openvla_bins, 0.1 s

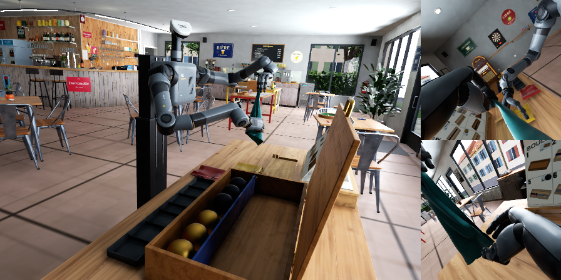R 243 -81 1502, -1 19 98, 100 6 0, 29, tips 17 24 123, 26 70 125, 6 70 125, -15 71 121. L 284 -290 1536, -23 95 -19, 32 26 91, 0, tips 13 -44 123, 24 -49 124, 6 -52 126, -13 -48 121. Base. Camera 495, 6 -96 -26

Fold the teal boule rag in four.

128 129 132 128 128 128 77 128 128 128 128 128 128 128 128 128 128 128 128 128 128 128 128 128 128 0 128 128 128 128 128 128 128 128 128 128 128 128 128 128 128
